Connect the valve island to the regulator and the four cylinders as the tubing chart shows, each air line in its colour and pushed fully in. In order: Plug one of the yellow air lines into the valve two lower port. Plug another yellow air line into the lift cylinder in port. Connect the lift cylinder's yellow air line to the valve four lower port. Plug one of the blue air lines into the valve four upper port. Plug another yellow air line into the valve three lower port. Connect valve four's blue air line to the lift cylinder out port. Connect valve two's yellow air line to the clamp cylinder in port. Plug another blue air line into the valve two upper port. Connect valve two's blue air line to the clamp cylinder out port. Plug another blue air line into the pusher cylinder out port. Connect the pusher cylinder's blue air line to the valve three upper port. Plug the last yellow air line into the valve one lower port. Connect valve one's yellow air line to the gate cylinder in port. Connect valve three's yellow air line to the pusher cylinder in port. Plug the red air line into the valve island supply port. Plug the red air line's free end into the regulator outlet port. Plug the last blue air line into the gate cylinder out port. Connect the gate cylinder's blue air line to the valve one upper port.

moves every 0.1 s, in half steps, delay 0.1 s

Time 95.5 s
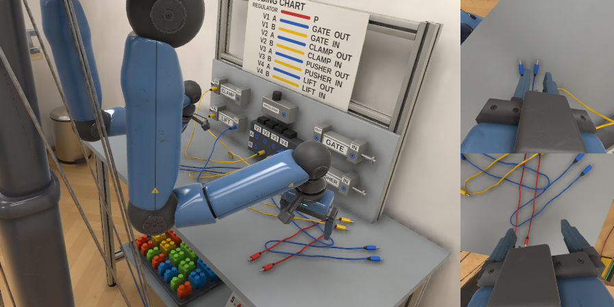C528 R556644437517594530586500449094e471613404 L459661550471595510522496597029e415613494

L498534500496502506500
L498542500496502506500
L498540500
L498530500
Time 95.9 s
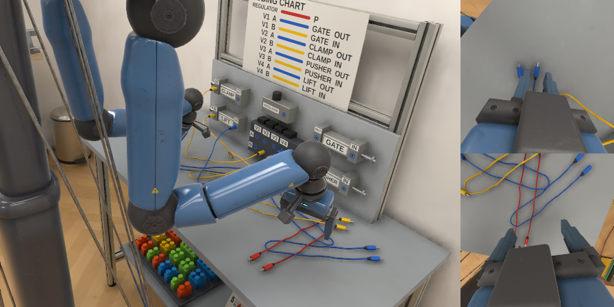C528 R556644437517594530586500449094e471613404 L458669551467594508523500597029e416613495

L498520500500500500500
L500512500
hold
hold
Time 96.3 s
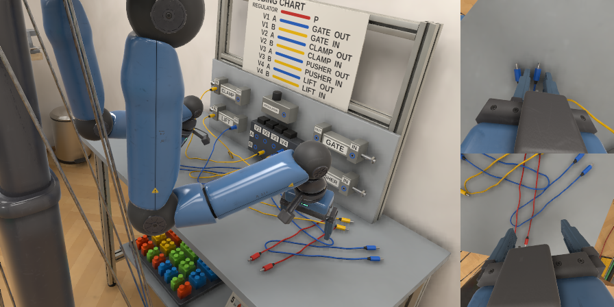C528 R556644437517594530586500449094e471613404 L458673551466594508523500597029e416613495

L500502500500500500471
hold
hold
hold
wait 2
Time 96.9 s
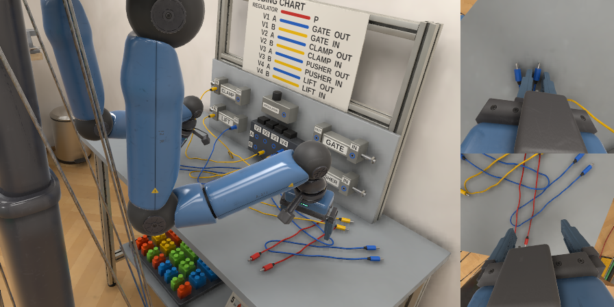C528 R556644437517594530586500449094e471613404 L458673551466594508523500597012e416613495

hold
L500502500
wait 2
L500490500
L500474500500502500500
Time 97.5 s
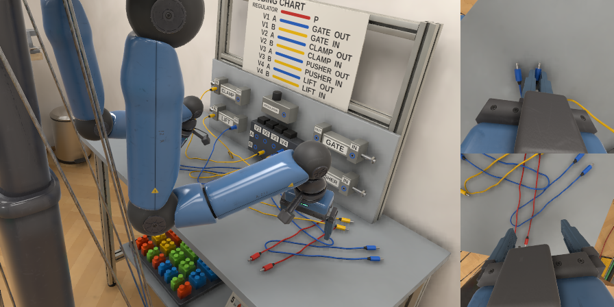C528 R556644437517594530586500449094e471613404 L458672551466594508523500597011e416613495

L500446502502508498500
L504424504504520496500
L514416506506540494500
L528416509508556492500
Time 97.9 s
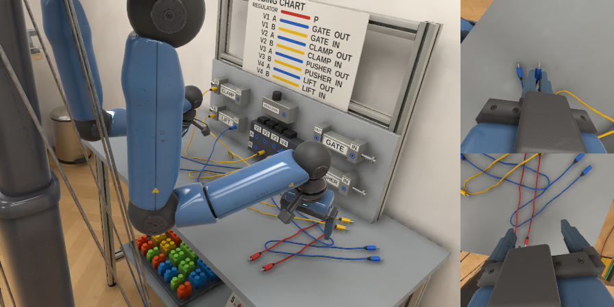C528 R556644437517594529586500449094e471613404 L459662551469594512531498595011e415613494

L544428507506566498500
L562444506502572504500
L582462507498578510500
L596478503496584512500
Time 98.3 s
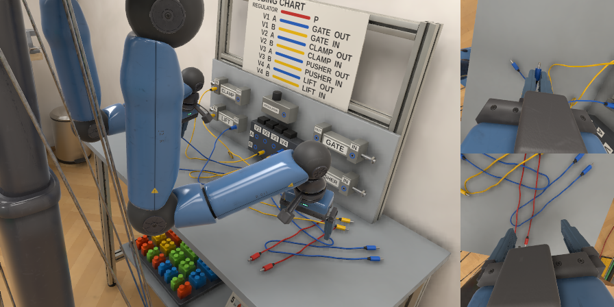C528 R556644437517594530586500449094e471613404 L470645553482594529577495564011e418613495

L606488499496590508500
L612496496498594502500
L612502492500594500500
L612506490500594498500
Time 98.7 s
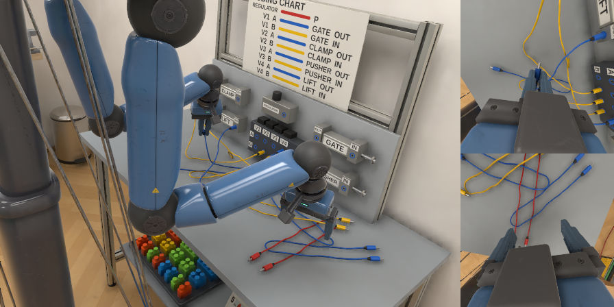C528 R556644437517594529586500449094e471613404 L494643553500594534600501499011e427611498

L612508488500592498500
L608512488500586498500
L596514487498568498500
L584512489498550498500
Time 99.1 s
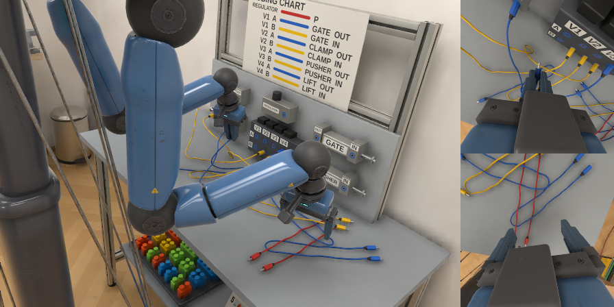C528 R556644437517594529586500449094e471613404 L516645550519594529582501442011e434609501

L566514492500530498500
L548514498500514498500
L530510503
L516506507
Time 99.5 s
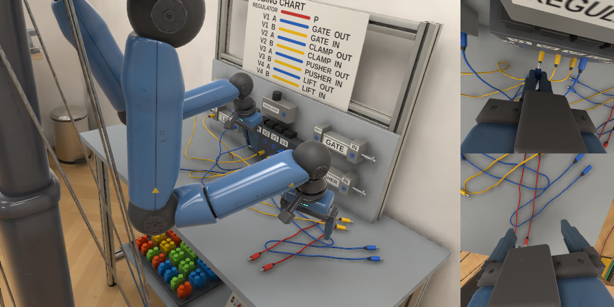C528 R556644437517594529586500449094e471613404 L532648549527594522564500423011e444605504

L506504504500500500500
hold
hold
hold
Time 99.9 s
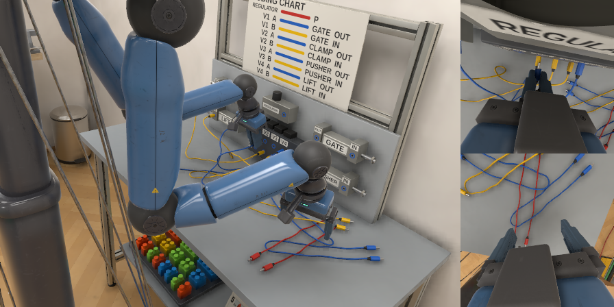C528 R556644437517594530586500449094e471613404 L533649549527594522563500423011e445604505

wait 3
L500500502
L504498504
L506498506498500500500
L508498506
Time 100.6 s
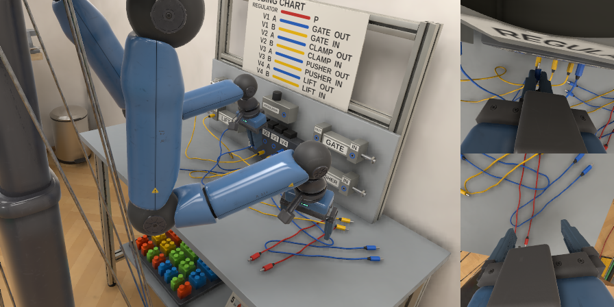C528 R556644437517594530586500449094e471613404 L534649550526594522564500423011e446604505

L510496506
L508498508
L506500508
L508500506
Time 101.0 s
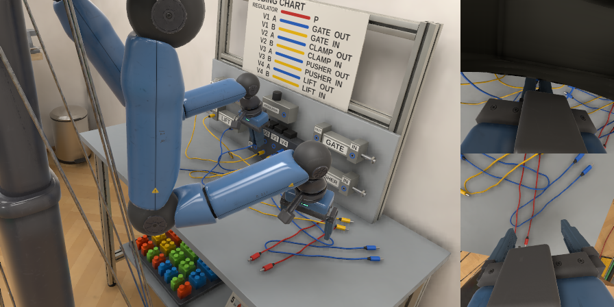C528 R556644437517594530586500449094e471613404 L536649552526594521563500423011e448602507

L508498506
L510500508
L512500510
L512500510
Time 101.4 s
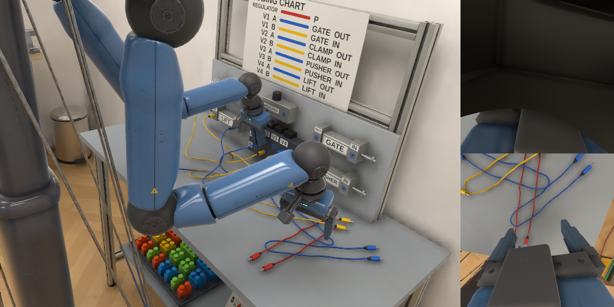C528 R556644437517594530586500449094e471613404 L537649553526594521563500423011e450601508

L512500510
L516500513
L518500515
L519500517
